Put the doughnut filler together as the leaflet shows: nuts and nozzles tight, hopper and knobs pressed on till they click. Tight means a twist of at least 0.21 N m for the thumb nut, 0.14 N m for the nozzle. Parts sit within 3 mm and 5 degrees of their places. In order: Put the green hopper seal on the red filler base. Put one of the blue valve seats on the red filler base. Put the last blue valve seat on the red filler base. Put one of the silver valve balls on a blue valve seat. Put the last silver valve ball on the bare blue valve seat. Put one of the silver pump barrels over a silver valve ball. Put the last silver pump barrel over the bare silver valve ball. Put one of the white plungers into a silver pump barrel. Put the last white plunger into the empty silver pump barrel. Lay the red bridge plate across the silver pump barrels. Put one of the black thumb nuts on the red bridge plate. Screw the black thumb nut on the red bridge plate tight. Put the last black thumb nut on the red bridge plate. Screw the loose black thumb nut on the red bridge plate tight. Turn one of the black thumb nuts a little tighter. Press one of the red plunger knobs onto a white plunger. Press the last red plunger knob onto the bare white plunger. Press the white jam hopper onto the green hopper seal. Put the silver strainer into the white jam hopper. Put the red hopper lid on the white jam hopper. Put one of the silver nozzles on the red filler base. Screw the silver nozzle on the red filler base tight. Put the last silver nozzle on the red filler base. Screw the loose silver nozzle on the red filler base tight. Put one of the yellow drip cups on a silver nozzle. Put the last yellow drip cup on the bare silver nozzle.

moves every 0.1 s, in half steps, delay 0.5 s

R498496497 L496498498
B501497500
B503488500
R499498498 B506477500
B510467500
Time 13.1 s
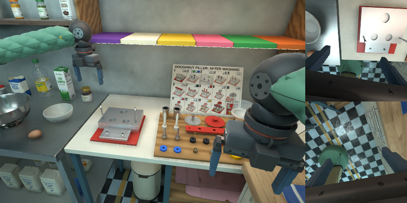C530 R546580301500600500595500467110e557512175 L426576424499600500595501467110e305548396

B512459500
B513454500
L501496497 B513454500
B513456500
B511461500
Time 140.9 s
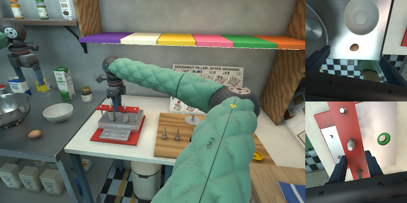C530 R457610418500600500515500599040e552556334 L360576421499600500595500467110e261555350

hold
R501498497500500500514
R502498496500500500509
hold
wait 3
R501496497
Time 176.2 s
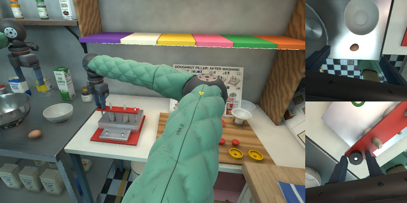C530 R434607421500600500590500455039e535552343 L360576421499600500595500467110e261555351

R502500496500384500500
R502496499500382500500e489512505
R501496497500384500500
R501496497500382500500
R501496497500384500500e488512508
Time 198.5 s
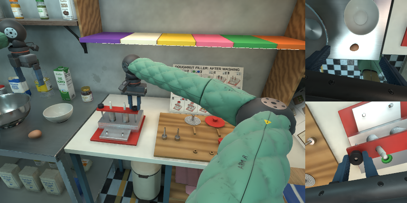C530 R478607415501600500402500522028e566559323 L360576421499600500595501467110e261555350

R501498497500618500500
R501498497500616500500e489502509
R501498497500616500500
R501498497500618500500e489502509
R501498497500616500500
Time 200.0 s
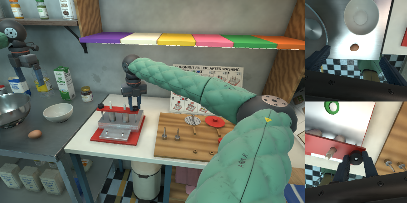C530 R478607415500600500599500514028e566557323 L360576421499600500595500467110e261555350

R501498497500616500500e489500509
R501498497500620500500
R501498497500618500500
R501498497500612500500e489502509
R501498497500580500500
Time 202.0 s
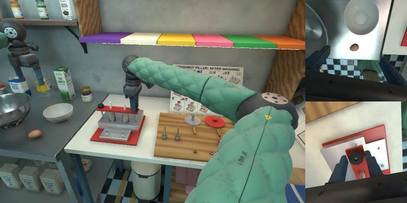C530 R478607415500600500497500400039e566556323 L360576421499600500595500467110e261555350

R503496498500382500500e489504509
R501498497498382501500
R501496497500386500500e489506509
R501496497500384500500
R501496497500382500500
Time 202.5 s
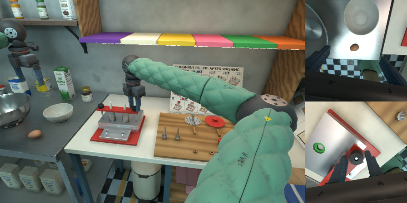C530 R478607415500600500584500446039e566557323 L360576421499600500595500467110e261555350

R501498497500382500500e491510508
R501498497500384500500
R502498496500384500500e491508508
R501498497500384500500
R502496499500382500500e489506509
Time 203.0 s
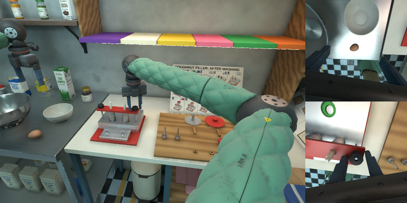C530 R478607415500600500589500546039e566558323 L360576421499600500595500467110e261556351

R501498497500384500500
R502496496500384500500e489502509
R502498496500382500500
R502496499501382502500
R501498497501384502500e491508508
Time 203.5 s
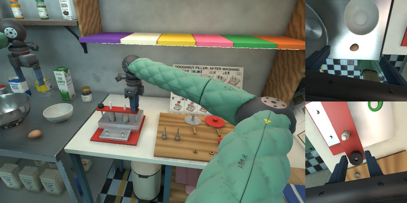C530 R478607415500600500506500600039e565559323 L360576421499600500595500467110e261555350

R501496497500386500481
R501494497500416500500
R501498497500460500500
hold
hold
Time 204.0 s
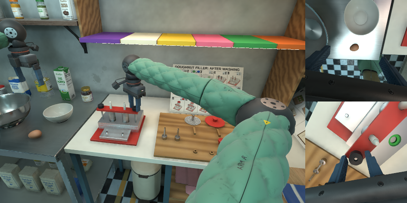C530 R478607415500600500417500556039e566559323 L360576421499600500595500467110e261556350

R501498497500532500500
R501498497500578500500e489500509
R501498497500610500500
R501498497500616500500
R501498497500618500500e491508508
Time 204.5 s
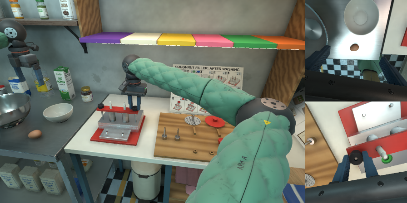C530 R478607415500600500402500522028e566559323 L360576421499600500595500467110e261556350

R501498497500616500500
R501498497500618500500e489500509
R501498497500618500500
R501498497500618500500
R501498497500618500500e489500509
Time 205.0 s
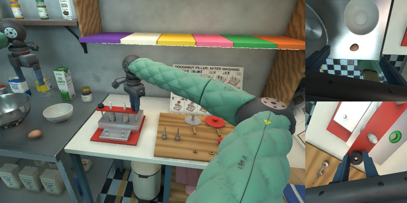C530 R478607415500600500453500588028e566559323 L360576421499600500595500467110e261555350

R501498497500618500500
R501498497500616500500
R501498497500618500500e491508508
R501498497500618500500
R501498497500618500500e489500509
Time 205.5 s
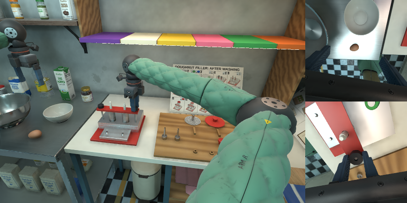C530 R478607415500600500553500585028e566558323 L360576421499600500595500467110e261555350

R501498497500618500500
R501498497500618500500e489500509
R501498497500618500500
R499498498500616500500
R499498498500616500500e489504509
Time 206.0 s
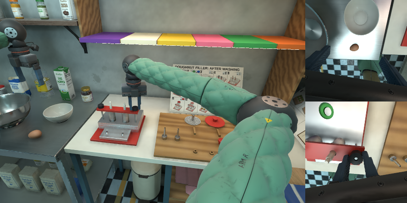C530 R478607415500600500600500498028e566558323 L360576421499600500595501467110e261555350

R501498497500618500500
R501498497500616500500e489500509
R501498497500616500500
R501500497500588500500
R501498497500542500500
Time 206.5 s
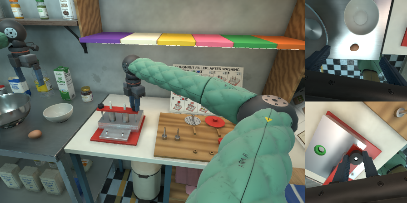C530 R478607415500600500548500412028e566557323 L360576421499600500595501467110e261555350

hold
hold
R501498497500500500515
R501498497500500500511
hold
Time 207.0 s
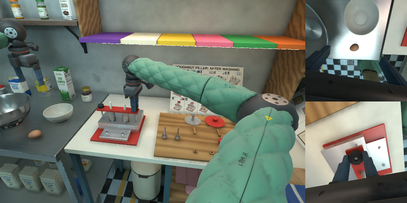C530 R478607415500600500471500404028e566556323 L360576421499600500595500467110e261555350

hold
hold
R502498496500472500500e491504508
R502498496500426500500
R501496497500394500500e489506509
R501498497500384500500
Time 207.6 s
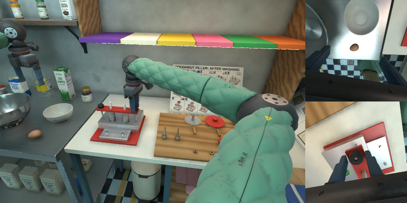C530 R478607415500600500470500405039e566556323 L360576421499600500595500467110e261555350

R501496497500384500500e491510508
R501496497498384501500
R501496497500382500500e489504509
R501498497500384500500
R503496498500382500500
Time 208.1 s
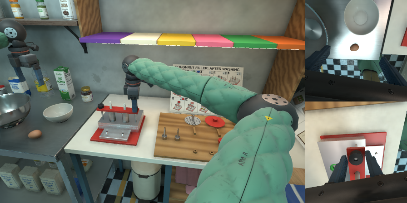C530 R478608415500600500524500403039e566557323 L360576421499600500595501467110e261555350

R502496499500382500500e491510508
R501498497500384500500
R501498497500384500500e489504509
R501498497500382500500
R502496496500384500500
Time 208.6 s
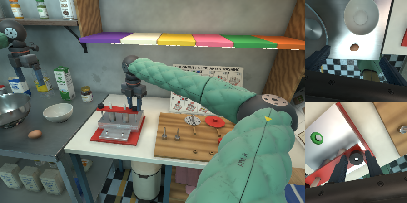C530 R478607415500600500596500471039e566558323 L360576421499600500595500467110e261555350

R502498496500382500500e491512508
R501498497500384500500
R501496497500384500500e489506509
R501496497500382500500
R502496499500384500500e489506509
